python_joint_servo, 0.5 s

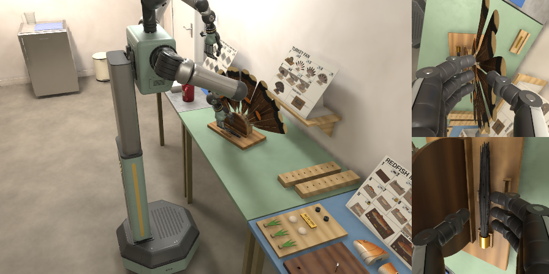R joints 67 13 -106 96 -61 -53 -33, 496 1 83, 49 2 -87, -82 -32 -47, 28, tips 0 -24 145, 23 22 147, 0 22 147, -23 22 147. L joints 140 36 -118 126 -73 20 12, 472 185 467, 23 7 -97, 93 29 24, 15, tips 0 17 145, 23 -16 146, 0 -16 147, -23 -16 146. Torso joints 937. Base. Camera -281 -1557 1120, 31 78 -54, 93 -36 1
right.servo_j([1.162, 0.227, -1.859, 1.673, -1.070, -0.931, -0.576])
right.gripper.move(0.028)
right.move_thumb(0.000, -0.024, 0.145)
right.move_index(0.023, 0.022, 0.147)
right.move_middle(0.000, 0.022, 0.147)
right.move_ring(-0.023, 0.022, 0.147)
left.servo_j([2.450, 0.631, -2.061, 2.197, -1.275, 0.357, 0.209])
left.gripper.move(0.015)
left.move_thumb(0.000, 0.017, 0.145)
left.move_index(0.023, -0.016, 0.146)
left.move_middle(0.000, -0.016, 0.147)
left.move_ring(-0.023, -0.016, 0.146)
torso.move(0.937)
base.move(0.000, 0.000, 0.000)

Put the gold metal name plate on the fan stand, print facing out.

right.servo_j([1.202, 0.321, -1.806, 1.889, -1.293, -0.951, -0.377])
right.gripper.move(0.036)
right.move_thumb(0.000, -0.027, 0.145)
right.move_index(0.023, 0.026, 0.147)
right.move_middle(0.000, 0.025, 0.147)
right.move_ring(-0.023, 0.026, 0.147)
left.servo_j([2.447, 0.630, -2.061, 2.198, -1.273, 0.354, 0.211])
left.gripper.move(0.016)
left.move_middle(0.000, -0.016, 0.146)
torso.move(0.938)
